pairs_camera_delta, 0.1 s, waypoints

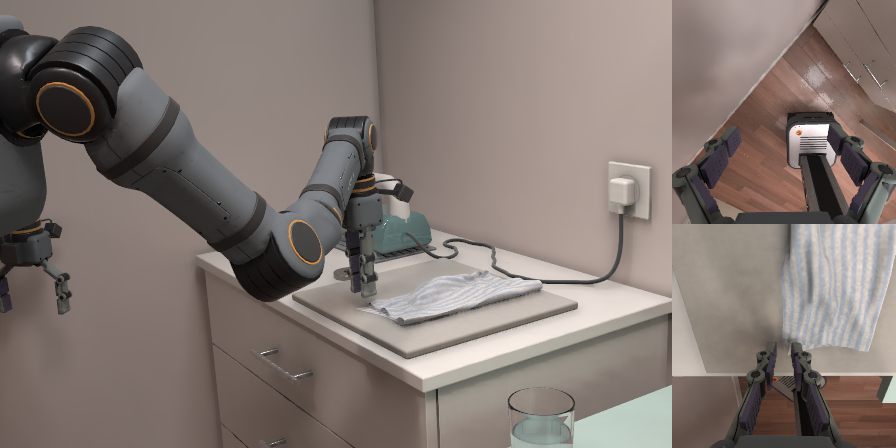R 42 92 1377, 9 96 25, 47 18 -86, 20. L -536 157 1564, 6 97 23, 97 0 -26, 106. Camera 1312, -7 -97 -23

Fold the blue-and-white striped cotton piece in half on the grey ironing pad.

R: position x=+8 y=+16 z=+4 rotation rx=+0.1 ry=+0.1 rz=-0.2 | L: position x=+0 y=-1 z=-1 rotation rx=+0.1 ry=+0.0 rz=+0.0
